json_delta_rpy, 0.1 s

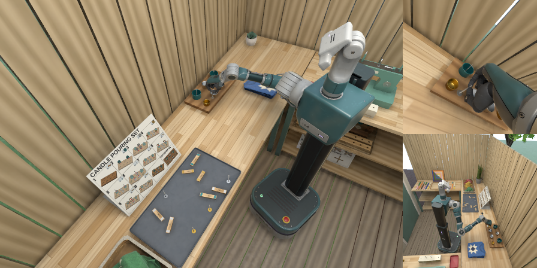R 122 -632 118, 6 -8 -100, 34 -94 9, 0, tips 17 37 106, 19 52 108, 7 43 72, -10 41 64, -21 39 58. Base. Camera 829 266 1187, -34 -51 -79, -78 62 -6

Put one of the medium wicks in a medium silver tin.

{"arm": {"position": {"x": -13.6, "y": -12.7, "z": -0.4}, "rotation": {"roll": -0.1, "pitch": -0.1, "yaw": -0.1}}}
